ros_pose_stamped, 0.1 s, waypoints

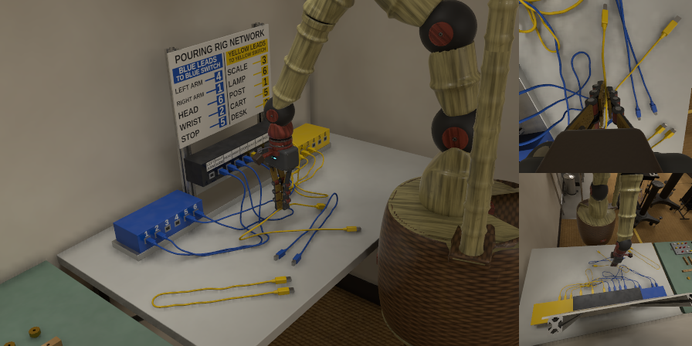R 493 -46 84, -1 0 -100, -91 42 0, 4. Base. Camera -66 1212 864, 40 -80 -44, -90 -42 -6
pose: {position: {x: 0.4932, y: -0.0455, z: 0.0840}, orientation: {x: 0.537, y: -0.843, z: 0.000, w: 0.003}}
gripper: {position: 0.0038}
base: {forward: 0.0000, left: 0.0000, turn_left: 0.000}

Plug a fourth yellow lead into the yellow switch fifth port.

pose: {position: {x: 0.4956, y: -0.0389, z: 0.0640}, orientation: {x: 0.544, y: -0.839, z: -0.002, w: 0.003}}
gripper: {position: 0.0000}
base: {forward: -0.0001, left: 0.0000, turn_left: 0.000}
